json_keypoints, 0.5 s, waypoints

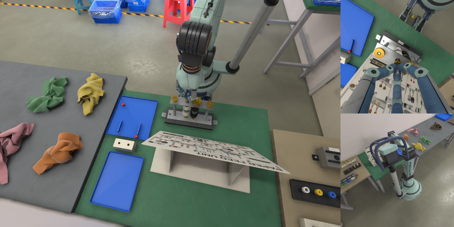R 363 -49 967, 0 0 -100, 0 100 0, 3, tips 0 -9 147, 9 5 147, -8 4 147. Base. Camera 731 -40 1484, -47 -11 -88, -18 98 -3
{"arm": {"points": [363.2, -49.0, 1086.9, 363.2, -60.2, 966.9, 363.2, -37.3, 966.9], "thumb": [0.0, -9.1, 146.8], "index": [8.8, 5.0, 146.6], "middle": [-8.0, 4.4, 146.5]}, "base": [0.0, 0.0, 0.000]}

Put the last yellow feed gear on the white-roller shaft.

{"arm": {"points": [362.4, -48.2, 1107.1, 362.4, -58.0, 987.1, 362.4, -38.0, 987.2], "thumb": [0.0, -0.5, 142.8], "index": [-2.6, -1.8, 140.0], "middle": [2.6, -1.3, 140.1]}, "base": [-0.1, 0.0, 0.000]}
